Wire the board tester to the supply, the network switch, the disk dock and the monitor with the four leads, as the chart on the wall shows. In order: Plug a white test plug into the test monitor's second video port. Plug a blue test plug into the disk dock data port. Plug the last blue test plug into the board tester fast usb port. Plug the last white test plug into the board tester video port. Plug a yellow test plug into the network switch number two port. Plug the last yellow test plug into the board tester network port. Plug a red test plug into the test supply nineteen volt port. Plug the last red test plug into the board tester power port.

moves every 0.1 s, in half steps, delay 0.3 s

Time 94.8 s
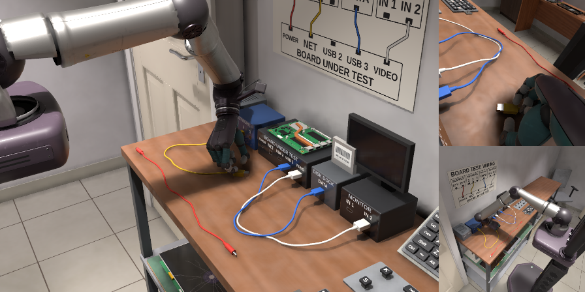C528 R505657509532593481450500414013t517528606i517567608m506544574r490540566l479539560e479553482

R484482509
hold
hold
hold
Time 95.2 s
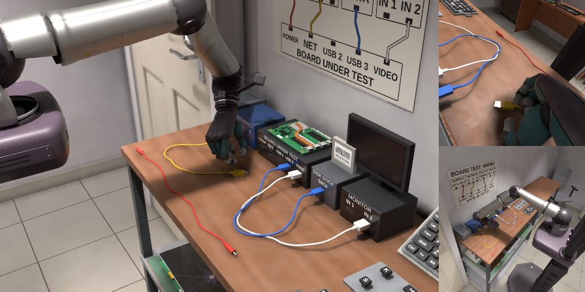C528 R504653513532593481450500414013t517528606i517567608m506544574r490540566l479539560e479551483

hold
R498492487500486498500
R497488477500470498500
R497486467500458498500
R498490461500452500500
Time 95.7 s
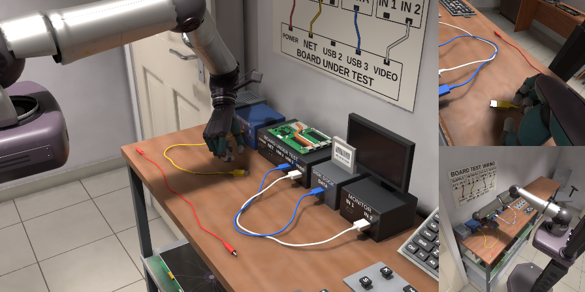C528 R503652513532593481450500414013t517528606i517567608m506544574r490540566l479539560e478550483

R499510463500456500500
R500530469500464500500
R498546479500476500500
R496550489
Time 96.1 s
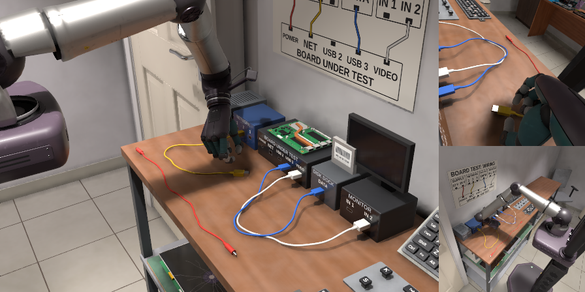C528 R502650510536592487465500406013t517528606i517567608m506544574r490540566l479539560e479544481

R495542495
R496530497
R498520498
R500512498
